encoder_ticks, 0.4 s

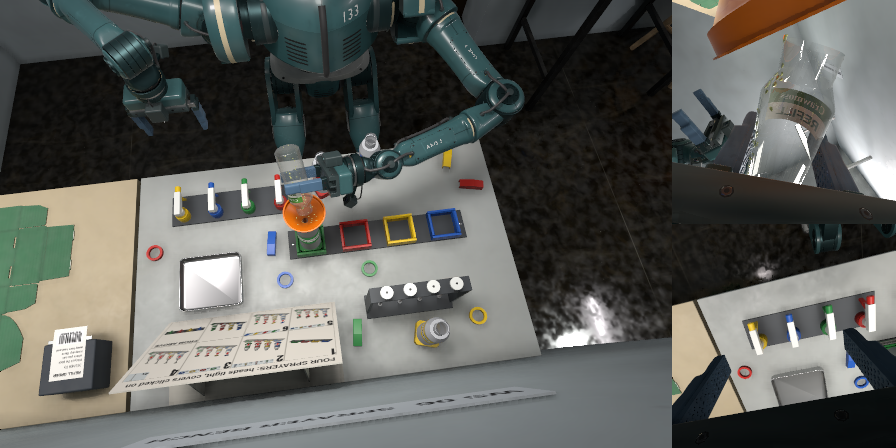R joints 13 112 11 127 -58 96 -142, 287 -346 287, 0 0 -100, 0 100 0, 110. L joints 79 31 -86 102 19 13 24, 463 -112 299, 13 -99 11, 78 17 60, 49. Torso joints 338. Base. Camera 826 -50 1021, -34 3 -94, 13 99 -1
2199,3322,2173,3489,1389,3138,430,110,2942,2398,1066,3211,2270,2198,2323,49,338,0,0,2048

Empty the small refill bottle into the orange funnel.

2199,3322,2173,3489,1389,3138,430,110,2949,2398,1061,3208,2278,2199,2337,40,338,0,0,2048
